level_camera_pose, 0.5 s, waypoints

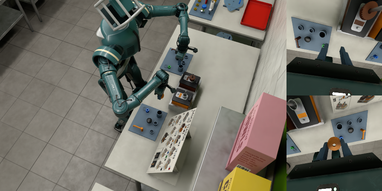R 86 1449 868, -1 100 0, -41 0 -91, 39. L 237 1482 1162, 0 100 -1, -41 -1 -91, 38. Base. Camera 1679, -1 86 51, 100 2 0
R522862467499600500459500409039 L559871541500600499459499409038 B500500500

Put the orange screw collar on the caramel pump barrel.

R561861477500600500459500409000 L543906562500600499459499409038
